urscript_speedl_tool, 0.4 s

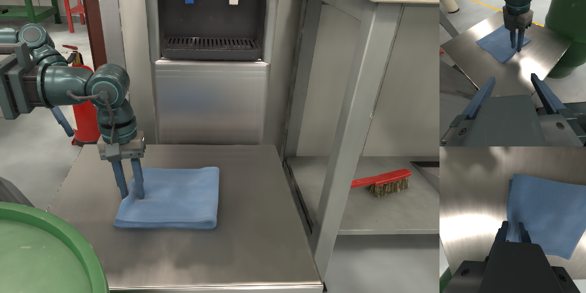R -168 464 567, 7 100 1, 100 -7 5, 22. L -294 380 711, 57 64 -51, -67 0 -74, 80. Camera 909, 2 52 85, 100 -3 0

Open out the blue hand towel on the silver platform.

speedl(in_tool([0.001, 0.001, 0.000, 0.00, -0.02, 0.00]), a=5) # right
rq_move(156) # right
speedl(in_tool([0.000, 0.000, 0.000, 0.00, 0.00, 0.00]), a=5) # left
rq_move(0) # left
